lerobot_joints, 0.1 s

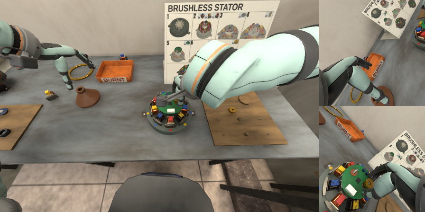R joints 116 54 -75 134 105 -106 134, 428 -38 947, -2 1 -100, 99 13 -1, 30, tips 12 18 105, 20 61 106, 6 61 105. L joints 55 68 4 129 127 -134 89, 463 267 1004, 0 0 -100, -97 26 0, 81, tips 13 10 103, 18 -89 104, 3 -90 105. Torso joints 137. Base. Head 3 41. Camera 216 6 1230, 54 4 -84, 6 -100 -2
{"right_j1.pos": 116.3, "right_j2.pos": 54.4, "right_j3.pos": -75.2, "right_j4.pos": 134.2, "right_j5.pos": 105.0, "right_j6.pos": -106.1, "right_j7.pos": 134.0, "right_grip.pos": 38, "right_thumb_x.pos": 12.3, "right_thumb_y.pos": 18.0, "right_thumb_z.pos": 104.5, "right_index_x.pos": 20.1, "right_index_y.pos": 61.1, "right_index_z.pos": 105.8, "right_middle_x.pos": 5.7, "right_middle_y.pos": 60.5, "right_middle_z.pos": 105.0, "left_j1.pos": 55.2, "left_j2.pos": 68.3, "left_j3.pos": 4.4, "left_j4.pos": 129.3, "left_j5.pos": 126.7, "left_j6.pos": -134.0, "left_j7.pos": 88.7, "left_grip.pos": 100, "left_thumb_x.pos": 12.8, "left_thumb_y.pos": 10.4, "left_thumb_z.pos": 103.3, "left_index_x.pos": 17.8, "left_index_y.pos": -89.1, "left_index_z.pos": 104.2, "left_middle_x.pos": 3.4, "left_middle_y.pos": -89.6, "left_middle_z.pos": 105.2, "t1.pos": 137.3, "forward.pos": 0.0, "left.pos": 0.0, "turn_left.pos": 0.0, "pan.pos": 3.4, "tilt.pos": 41.3}

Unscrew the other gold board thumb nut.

{"right_j1.pos": 130.2, "right_j2.pos": 46.8, "right_j3.pos": -87.8, "right_j4.pos": 128.6, "right_j5.pos": 118.6, "right_j6.pos": -112.6, "right_j7.pos": 163.1, "right_grip.pos": 37, "right_thumb_x.pos": 12.4, "right_thumb_y.pos": 18.1, "right_thumb_z.pos": 104.5, "right_index_x.pos": 20.1, "right_index_y.pos": 61.2, "right_index_z.pos": 105.8, "right_middle_x.pos": 5.7, "right_middle_y.pos": 60.6, "right_middle_z.pos": 105.0, "left_j1.pos": 55.1, "left_j2.pos": 68.3, "left_j3.pos": 4.5, "left_j4.pos": 129.3, "left_j5.pos": 126.7, "left_j6.pos": -133.9, "left_j7.pos": 88.6, "left_grip.pos": 100, "left_thumb_x.pos": 12.8, "left_thumb_y.pos": 10.4, "left_thumb_z.pos": 103.3, "left_index_x.pos": 17.8, "left_index_y.pos": -89.1, "left_index_z.pos": 104.2, "left_middle_x.pos": 3.4, "left_middle_y.pos": -89.6, "left_middle_z.pos": 105.2, "t1.pos": 137.3, "forward.pos": 0.0, "left.pos": 0.0, "turn_left.pos": 0.0, "pan.pos": 3.4, "tilt.pos": 41.4}
